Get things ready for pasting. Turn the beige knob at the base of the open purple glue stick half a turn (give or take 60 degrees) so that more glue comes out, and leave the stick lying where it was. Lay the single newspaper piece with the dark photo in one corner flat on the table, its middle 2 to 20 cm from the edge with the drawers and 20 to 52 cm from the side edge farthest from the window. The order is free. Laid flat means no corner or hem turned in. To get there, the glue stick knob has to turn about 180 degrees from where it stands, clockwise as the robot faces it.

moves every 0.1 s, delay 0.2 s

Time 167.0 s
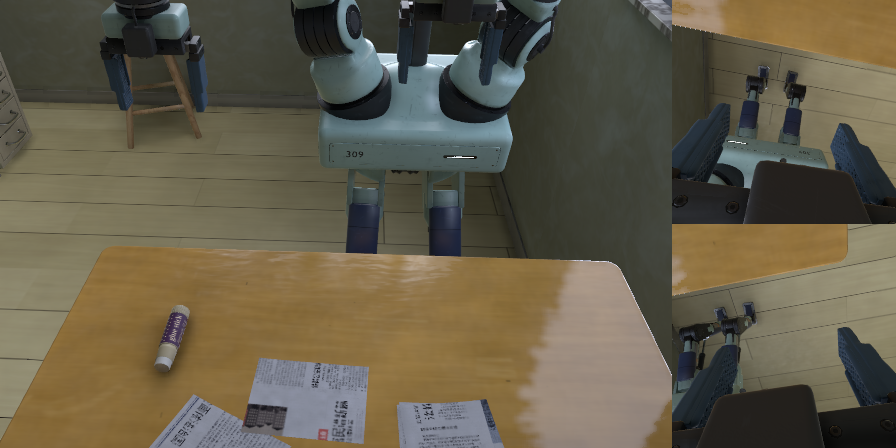C540 R441595425500600500400500505094e466525495 L535583420500600500400500505094e588525473

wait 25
R501504491500500500497 L494507491498501501497
R502508482499500500492 L488514481496503501492
R503514470 L478524467493505502500
R502518463498500500494 L471530458491507502494
R504522459 L468534453489508503500
R505524458498500500495 L468536451489508503495
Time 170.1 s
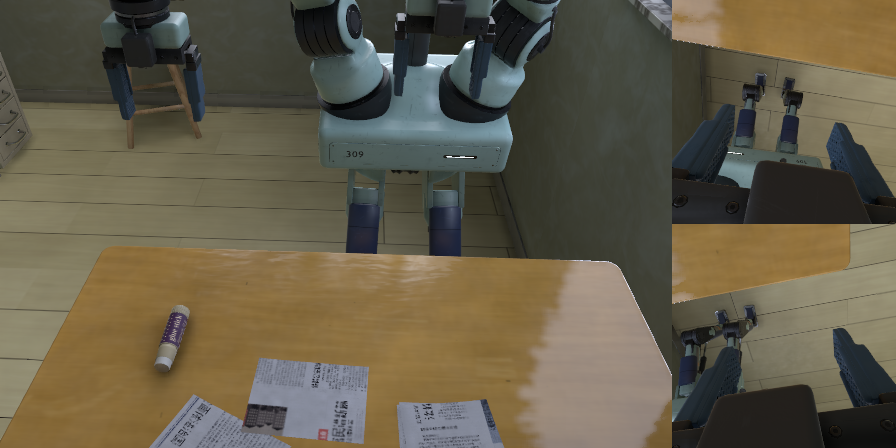C540 R442599417500600499400500505080e464528488 L528589411498600493401499510080e583528468

R505524459 L469537451489508503500
R504524459498500500494 L469537452489508503494
R503524460498500500500 L469538455489508503500
R503524460498500500495 L469538456488508503495
R504525461498500501500 L469540457488508503500
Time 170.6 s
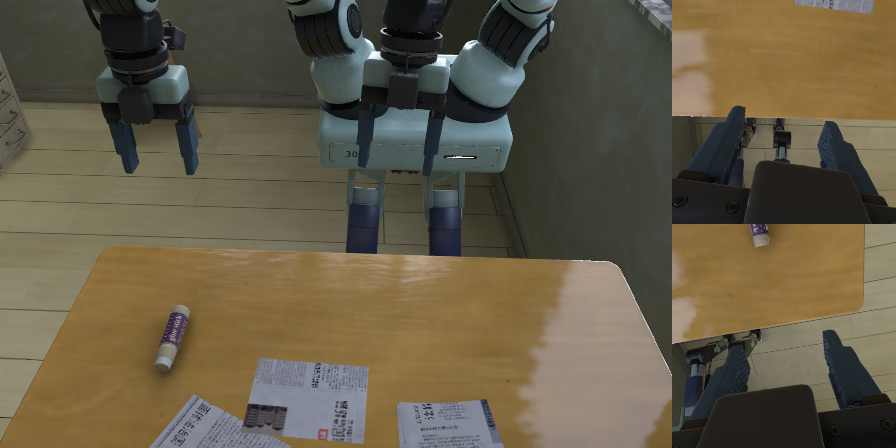C540 R443609399501600497400501505069e462537472 L514605391492597478403497523069e571537456

R504527461498500501496 L469540456489508504496
R504530462498500500500 L470542455489508504500
R503532464498500500500 L471542454489508504500
R502534467498500500500 L473544456488508503500
R502536470498499500500 L476544459488508503500
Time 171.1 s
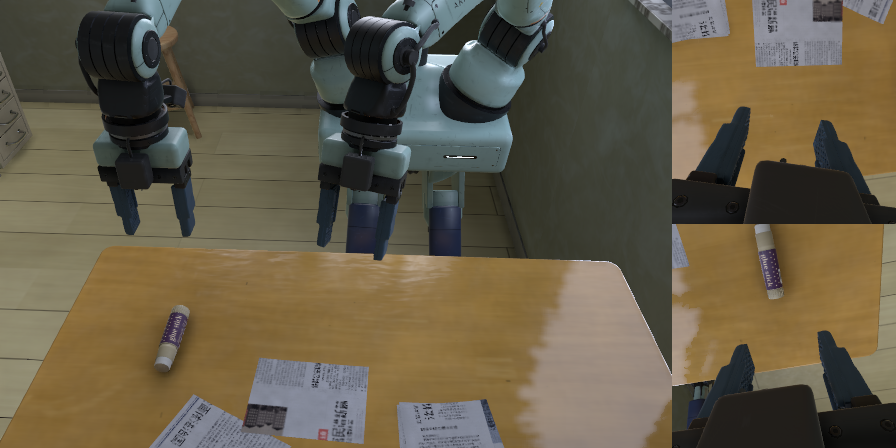C540 R444620383500600495400500505060e462550457 L502622373485593466406497534060e560552446

R501538474498499500500 L479544462489508503500
R502538479498500500500 L483542466490507503500
R501532486 L489537474491506503500
R501524492 L494529483493504502500
R500513497499500500500 L498517492
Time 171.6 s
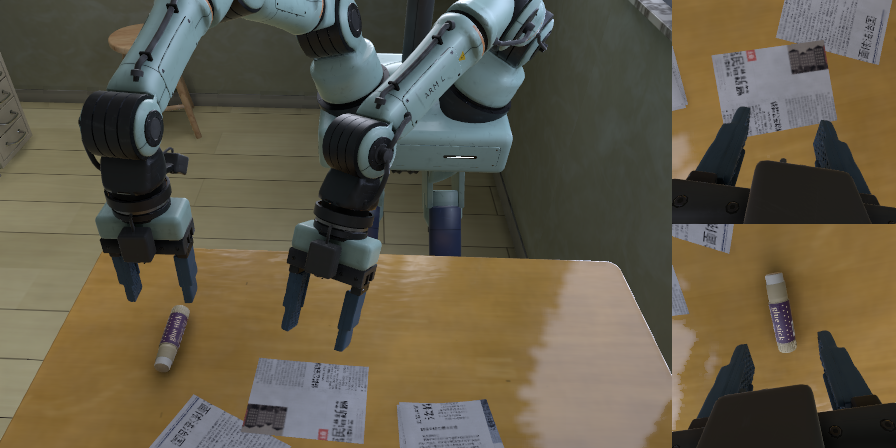C540 R445636371500600492400501504060e463564447 L492641357476586454411499545060e552571438

hold
hold
L500500500
hold
hold
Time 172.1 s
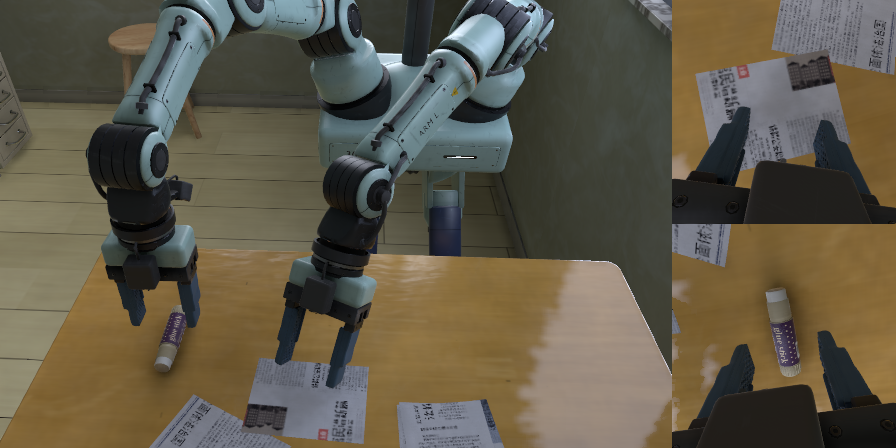C540 R445641370500600491400501505060e462566446 L491647354474583451412500547060e551574437

hold
L500501500
L500504499
L500506499
L500508499
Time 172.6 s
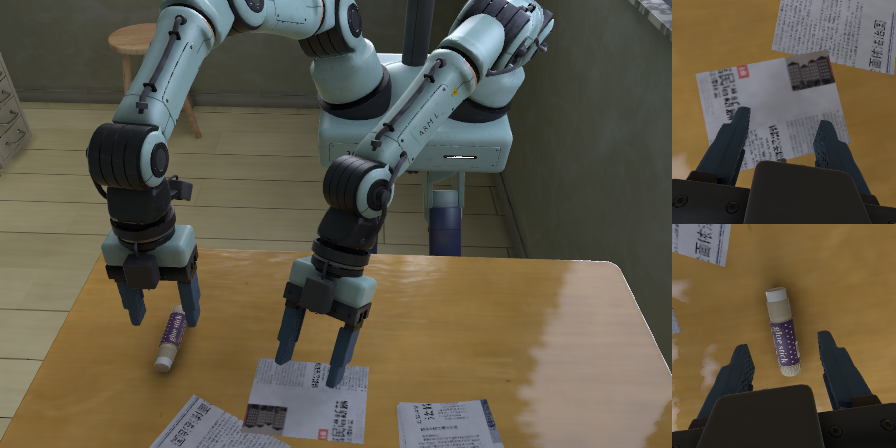C540 R445641370500600491400501505060e462566446 L491647353474583451412500547060e551574437

L500507499
L501508499
L501507499
L500507499
L500507499
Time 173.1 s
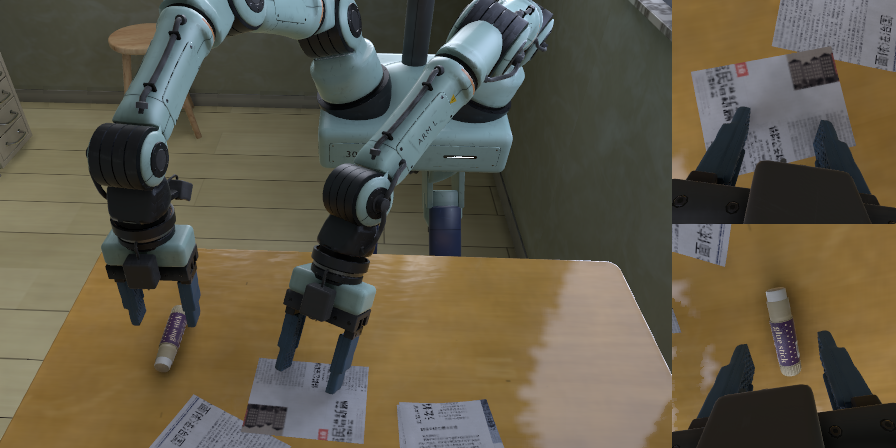C540 R445641370500600491400501505060e462566446 L491650353474583451412500547060e551576437

L500500500
hold
hold
hold
hold
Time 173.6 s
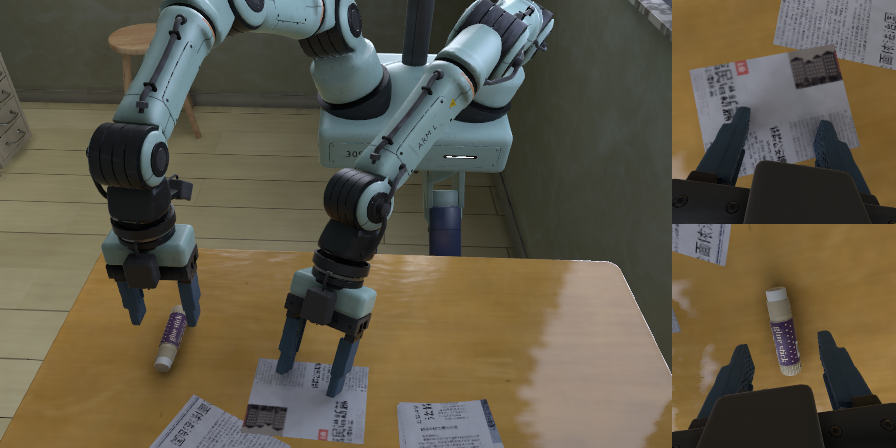C540 R445641370500600491400501505060e462566446 L491651353474583451412500547060e551576436

hold
L499500501
L500500506501501500500
L500501513502501499500
L501500524504500498500
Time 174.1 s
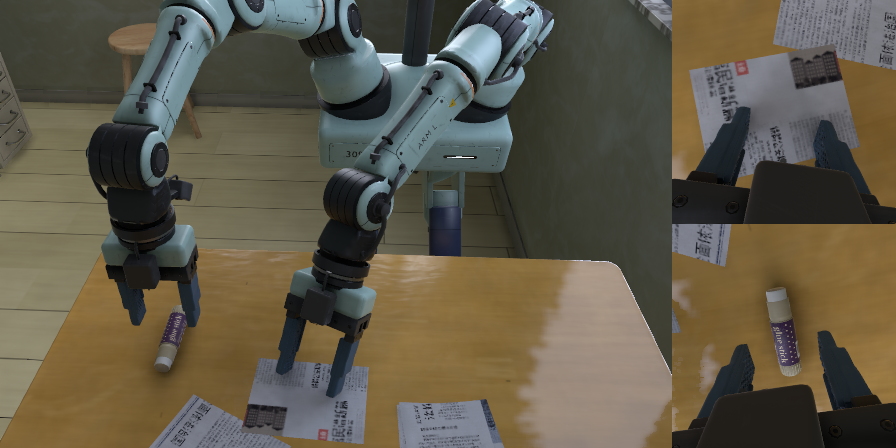C540 R445641370500600491400501505060e462566446 L491651353474583451412500547060e551576437

L501499532506500497500
L502499538507500496500
L504499539507500496500
L502501540507500496500
L501501539508500496500
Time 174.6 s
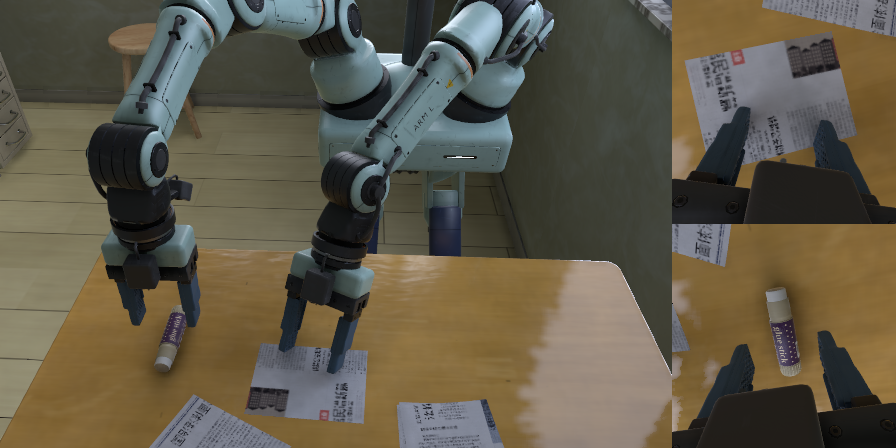C540 R445641370500600491400501505060e462566446 L492651365477587457412500547060e551566440

L501503539508500496500
L501502539508500496500
L502502534506500497500
L501501526505500498500
L501501515
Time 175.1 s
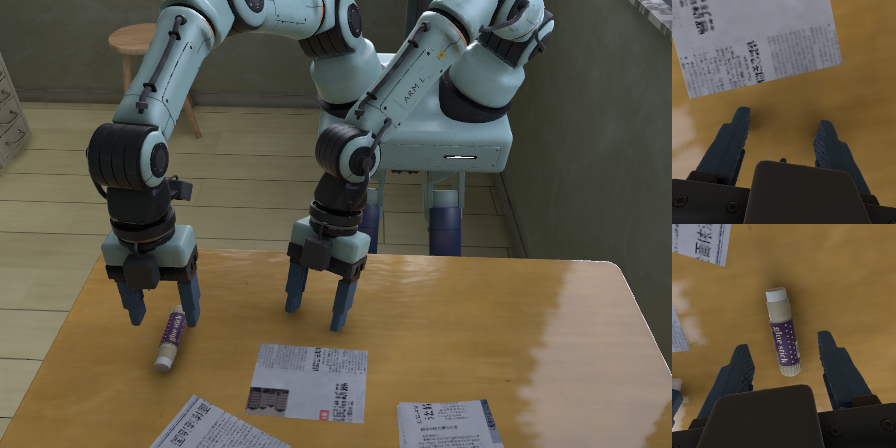C540 R445641370500600491400501505060e462566446 L493651384482593468412500547060e551558445

hold
hold
hold
hold
hold
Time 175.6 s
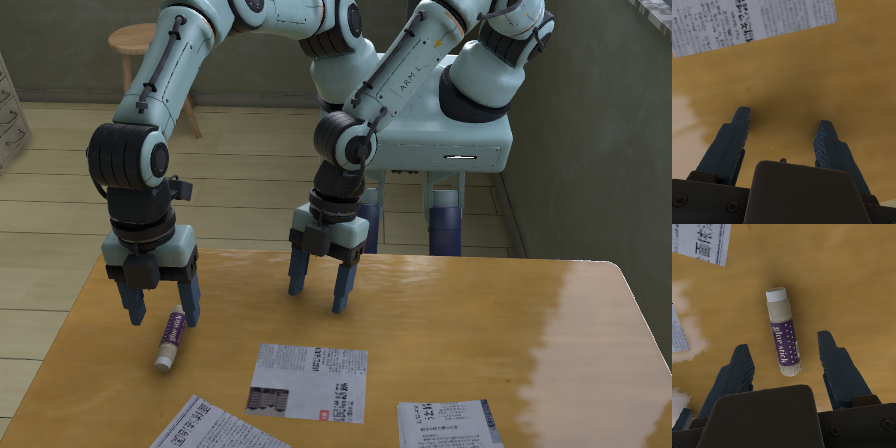C540 R445641370500600491400501505060e462566446 L493652388483594470412500547060e551556446

hold
hold
hold
hold
hold
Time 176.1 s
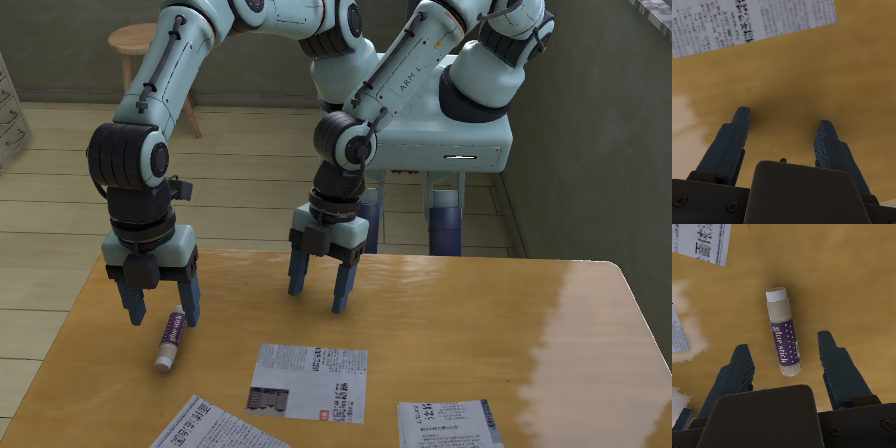C540 R445641370500600491400501505060e462566446 L493652388483594470412499547060e551556446

hold
hold
hold
hold
hold
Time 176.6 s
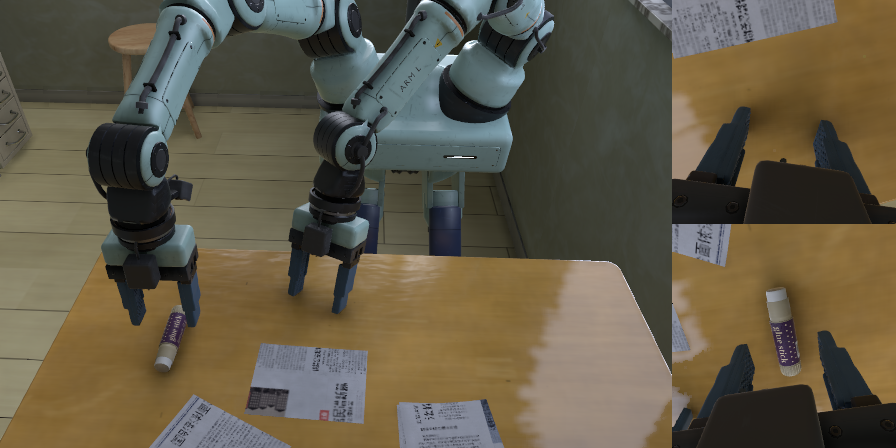C540 R445641370500600491400501505060e462566446 L493652388483594470412500547060e551556446

hold
hold
hold
hold
hold
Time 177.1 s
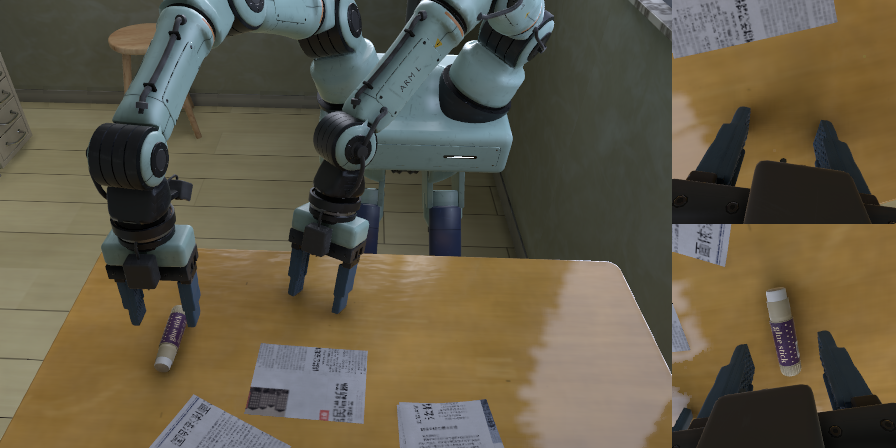C540 R445641370500600491400501505060e462566446 L493652388483594470412500547060e551556446

hold
hold
hold
hold
hold
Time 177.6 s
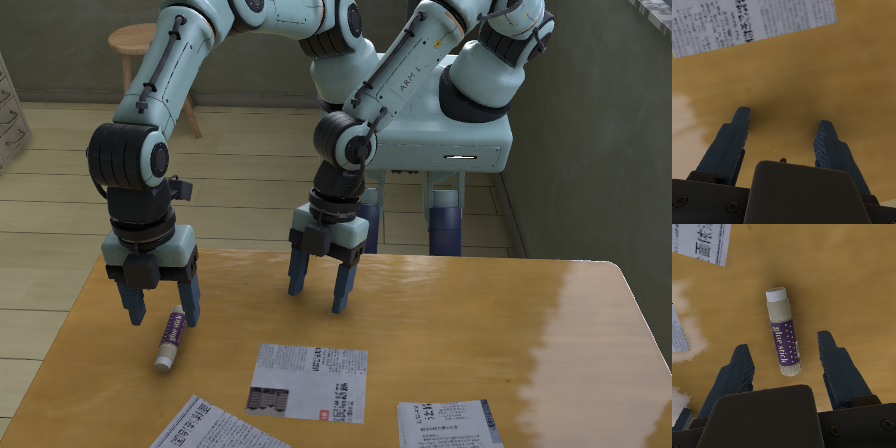C540 R445641370500600491400501505060e462566446 L493652388483594470412500547060e551556446

hold
hold
hold
hold
hold
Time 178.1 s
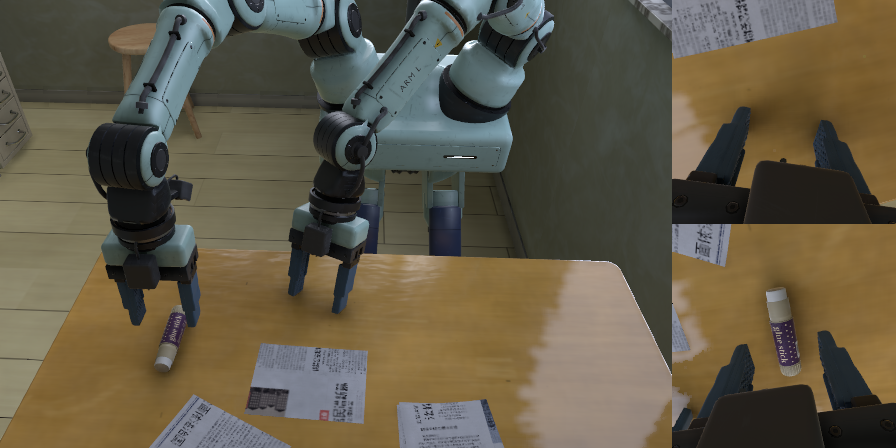C540 R445641370500600491400501505060e462566446 L493652388483594470412500547060e551556446

hold
hold
hold
hold
hold
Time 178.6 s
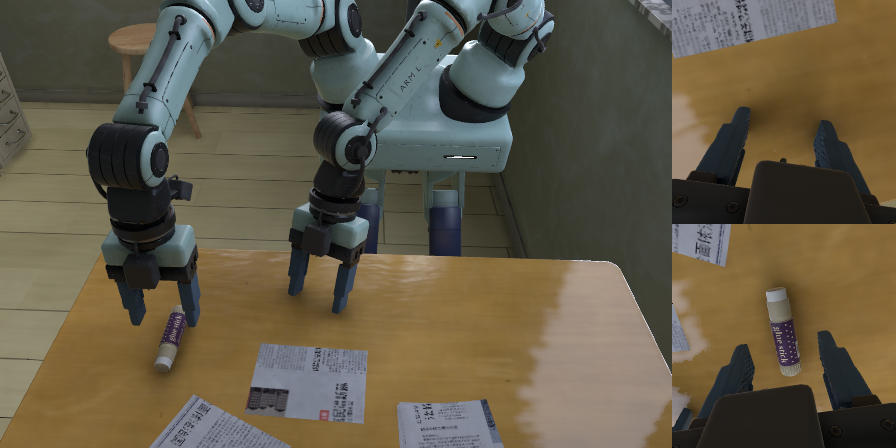C540 R445641370500600491400501505060e462566446 L493652388483594470412500547060e551556446

hold
hold
hold
hold
hold
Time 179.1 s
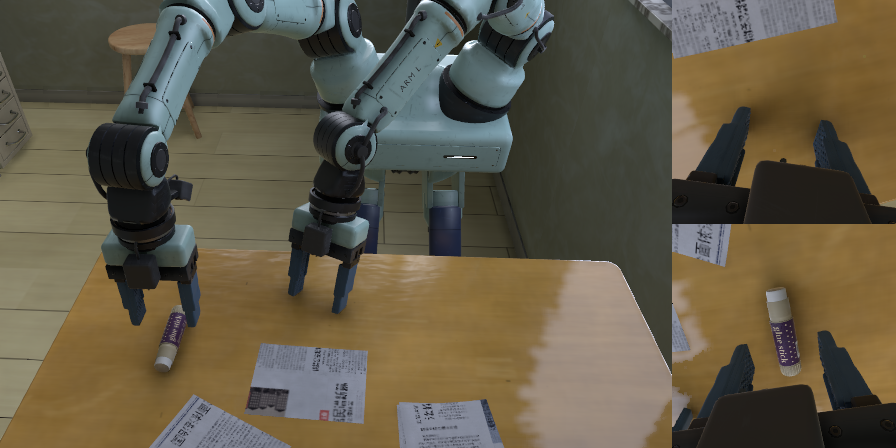C540 R445641370500600491400501505060e462566446 L493652388483594470412500547060e551556446

hold
hold
hold
hold
hold
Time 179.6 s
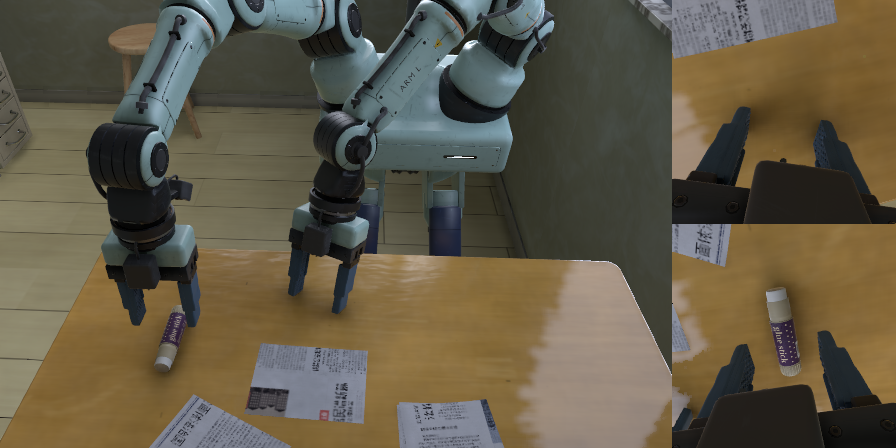C540 R445641370500600491400501505060e462566446 L493652388483594470412500547060e551556446

hold
hold
hold
hold
hold
